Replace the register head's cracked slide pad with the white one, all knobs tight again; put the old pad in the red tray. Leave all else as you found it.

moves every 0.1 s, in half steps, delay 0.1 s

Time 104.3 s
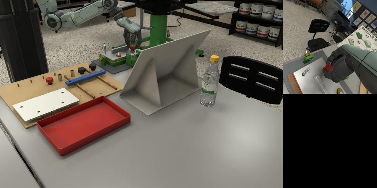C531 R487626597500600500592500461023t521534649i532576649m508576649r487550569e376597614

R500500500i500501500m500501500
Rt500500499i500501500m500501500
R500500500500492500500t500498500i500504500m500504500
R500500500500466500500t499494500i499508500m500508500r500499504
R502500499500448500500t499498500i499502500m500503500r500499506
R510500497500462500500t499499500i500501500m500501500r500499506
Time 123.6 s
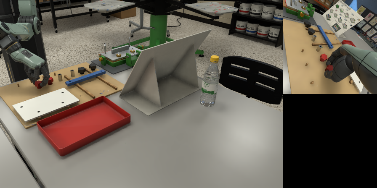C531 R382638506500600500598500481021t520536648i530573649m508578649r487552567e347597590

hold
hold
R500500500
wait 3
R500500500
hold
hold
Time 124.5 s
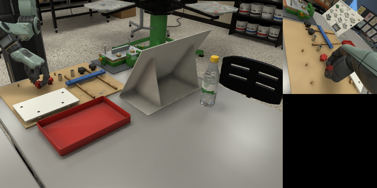C531 R382638506500600500598500481021t520536648i530574649m508579650r487552567e347598590

hold
R500504500t500509498i500499500m500493498
R500506500t500503500m500498500
Rt500499500i500501500m500501500
R500504500500502500500
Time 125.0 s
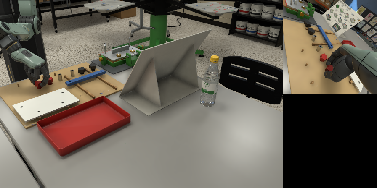C531 R382638506500600500598500481022t520535649i530574649m508579650r487552567e347598590

Rt500499500i500502500m500501500
Rm500501500
Rt500497500i500504500m500503500
R500498500t500493500i500508501m500507500r500498504
R500480500t500491500i500511501m500509500r500498506
R501460502t500502500i501500500m500497500r500499506
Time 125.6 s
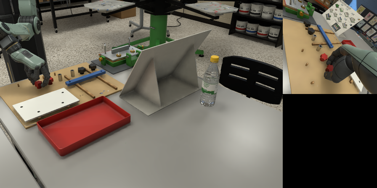C531 R382639506500600500598500480032t520531649i530579650m508584650r487551568e347598591

R505452506i500496500m500492500r500499507
R513454513r500499506
R529462531500504500500r500499504
R547470550499508498500r500499502
R560476564499512496500
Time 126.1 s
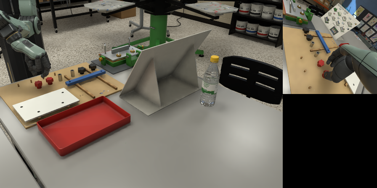C531 R386627509500600499598500479028t520533649i530579650m508580650r487549579e348598592

R568480574499516496500
R572484576498518494500
R571486574498518494500
R568486574498516494500
R569486576498516494500
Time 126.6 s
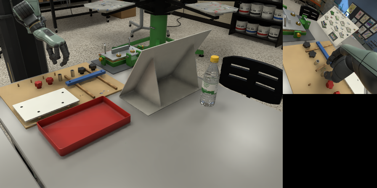C531 R404622529503600497593496464028t520533649i530579650m508579650r487548579e348601611

R568486574498516494500
R564488569498516494500
R560488564498514494500
R558488561499514496500
R557488560499514496500
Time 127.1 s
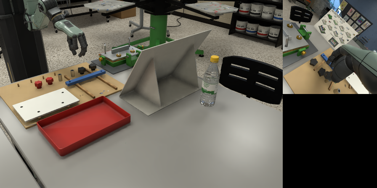C531 R422618548506600494586492450028t520533649i530579650m508579650r487548579e342601623

R555490558498512494500
R555488558498512494500
R554488559499514496500
R554488559499514496500
R557490560499512496500
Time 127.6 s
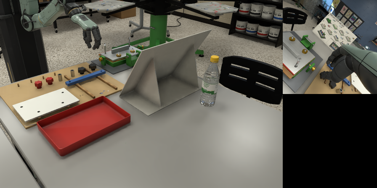C531 R438614565509599491578488439028t520533649i530579650m508579650r487548579e339601621

R559492563499514496500
R562494566499514496500
R567500570499514496500
R568504571500512497500
R562508566502508499500
